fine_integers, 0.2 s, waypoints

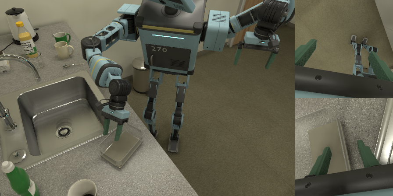R 708 -129 229, 54 -7 -84, -34 -93 -14, 55. L 407 384 480, 0 0 -100, 0 -100 0, 110. Camera 1213 153 965, -71 -18 -68, -24 97 0
70825,-12936,22886,-29196,5840,-8787,5537,40687,38363,48046,31416,16,5,11000

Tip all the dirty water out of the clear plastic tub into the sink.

71453,-12989,21285,-29181,5832,-8812,5537,40668,38373,48058,31417,12,10,11000
